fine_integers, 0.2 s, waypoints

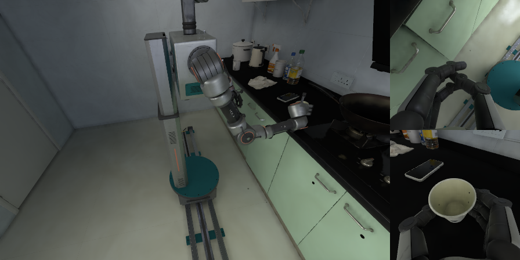R 730 -104 845, 70 58 -41, 68 -73 13, 58, tips 0 -41 145, 23 35 147, 0 35 147, -23 33 147. L 438 191 745, 37 -34 -87, -82 -56 -13, 0, tips 0 -2 139, 23 11 139, 0 -11 149, -23 11 139. Base. Camera -85 -890 1422, 11 78 -61, 98 -18 -6
72971,-10435,84541,-22037,-9742,-15061,5785,0,-4103,14529,2303,3501,14689,0,3452,14685,-2303,3346,14682,43770,19130,74532,25632,-14019,7613,0,0,-249,13949,2303,1135,13874,0,-1051,14860,-2303,1135,13874,0,0,0

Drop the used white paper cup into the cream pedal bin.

72872,-10420,84444,-22202,-9668,-15110,4193,0,-3603,14429,2303,3001,14589,0,2952,14585,-2303,3046,14582,43750,19143,74467,25681,-13930,7742,10,0,-1582,13025,2303,905,14054,0,1047,13918,-2303,905,14054,0,0,0
